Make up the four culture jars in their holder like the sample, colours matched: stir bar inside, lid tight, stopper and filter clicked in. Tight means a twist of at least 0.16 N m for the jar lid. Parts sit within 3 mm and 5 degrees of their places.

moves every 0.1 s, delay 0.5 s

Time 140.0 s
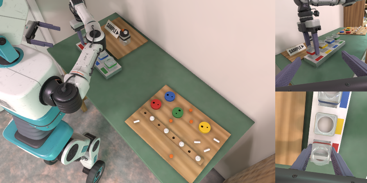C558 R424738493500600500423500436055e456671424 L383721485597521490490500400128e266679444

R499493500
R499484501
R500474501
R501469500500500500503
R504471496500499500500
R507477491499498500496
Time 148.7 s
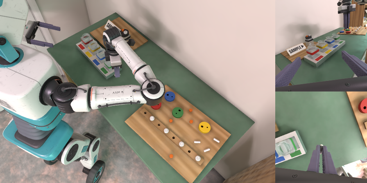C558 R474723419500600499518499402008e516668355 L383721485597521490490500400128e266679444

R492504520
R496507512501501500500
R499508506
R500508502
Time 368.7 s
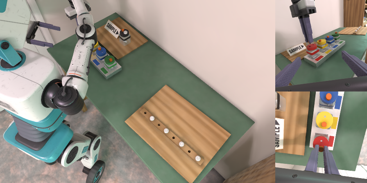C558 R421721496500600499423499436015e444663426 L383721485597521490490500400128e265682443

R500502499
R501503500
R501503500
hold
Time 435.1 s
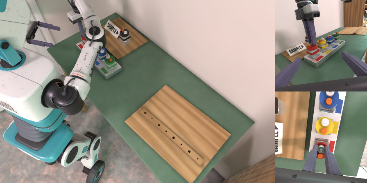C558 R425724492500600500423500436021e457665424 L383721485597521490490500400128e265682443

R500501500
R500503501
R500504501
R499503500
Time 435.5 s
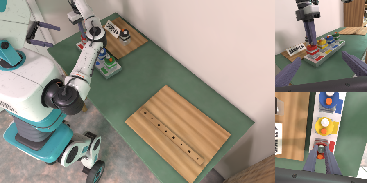C558 R425725491500600500423500436021e457665424 L383721485597521490490500400128e265682443

R499504500
R500505501
R500505501
R500506500
hold
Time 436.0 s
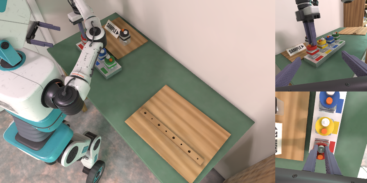C558 R425726492500600500423500436021e457666424 L383721485597521490490500400128e265682443

hold
R500505500
R500503500
R500502500
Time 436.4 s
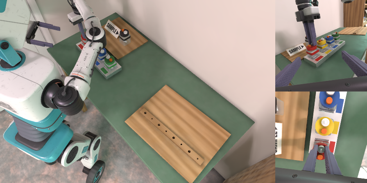C558 R425726492500600500423500436021e457666424 L383721485597521490490500400128e265682443

R500500501
R500499501
R499498501
hold
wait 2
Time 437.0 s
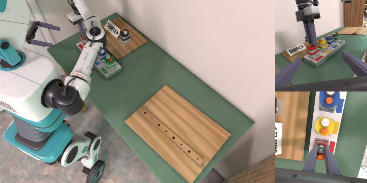C558 R425726492500600500423500436021e457666424 L383721485597521490490500400128e265682443

R499498500
R499497500
hold
hold
hold
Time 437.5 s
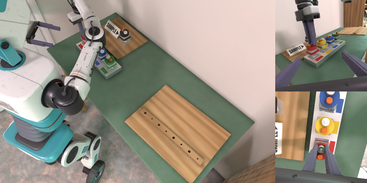C558 R425726492501600500423500436021e456666424 L383721485597521490490500400128e265682443

R500501500
R499502499
R499503499
R499502500500500501515
R499501500500500501510
hold
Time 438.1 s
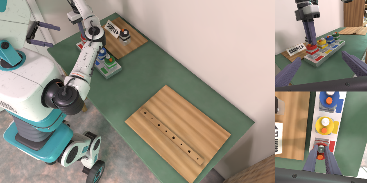C558 R425725492501600500423500436021e456665424 L383721485597521490490500400128e265682443

hold
hold
hold
hold
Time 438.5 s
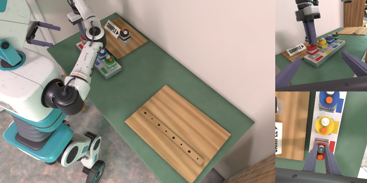C558 R425726492501600500424501436021e457666424 L383721485597521490490500400128e265682443

hold
R500493499
R500484499
R501477498
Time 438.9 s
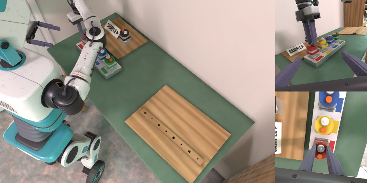C558 R424726492500600500423500436031e457666424 L383721485597521490490500400128e265682443

R503475496499500500504
R508480491
R511487484500500500511
R516493474
R520496464500500500516
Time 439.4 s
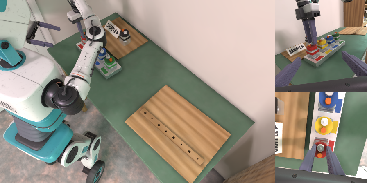C558 R425722492500600500423500436031e457664424 L383721485597521490490500400128e265682443

R523497458
R524496456499500500508
R524496456e540492470
R524497457498500500508e536490468
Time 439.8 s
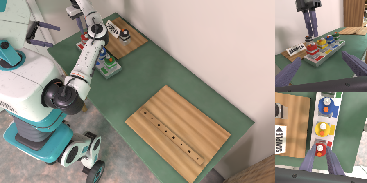C558 R427714487500600500423500436035e462660422 L383721485597521490490500400128e265682443

R526497458
R528497459498500501509
R529496458
R529496456499500500508
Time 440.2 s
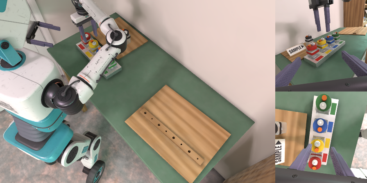C558 R437712471500600501423501436059e482660412 L383721485597521490490500400128e265682443

R529496455
R528496455499500500508
R527497456
R526497457499500500506
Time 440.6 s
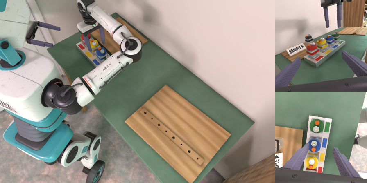C558 R450710450500600501423500436076e501659393 L383721485597521490490500400128e265682443

R522496462
R518496469
R514497478
R510498486
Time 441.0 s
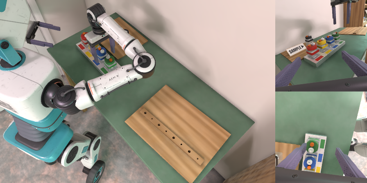C558 R461709433500600501423501436092e509660378 L383721485597521490490500400128e265682443

R505499493
R502500498499500500505
R500500500
hold
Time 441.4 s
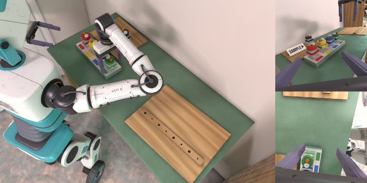C558 R471707417500600501423501436098e515662359 L383721485597521490490500400128e265682443

R500500500500501500497
hold
R500500500500500500500
hold
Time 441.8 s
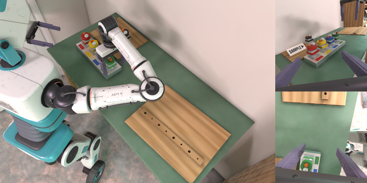C558 R474707413500600500423500436098e515663355 L383721485597521490490500400128e265682443

hold
hold
hold
hold
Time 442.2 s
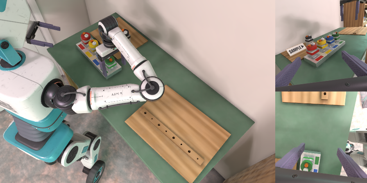C558 R474707413500600500423500436100e515663355 L383721485597521490490500400128e265682443

hold
hold
hold
hold
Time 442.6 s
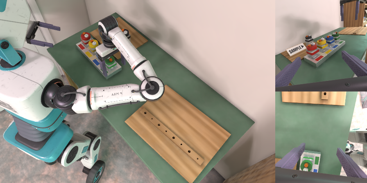C558 R474707413500600500423500436100e515663355 L383721485597521490490500400128e265682443

hold
hold
hold
hold
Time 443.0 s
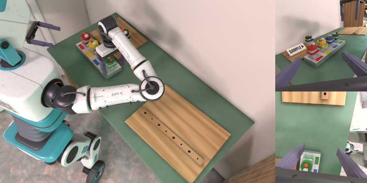C558 R474707413500600500423500436100e515663355 L383721485597521490490500400128e265682443

done
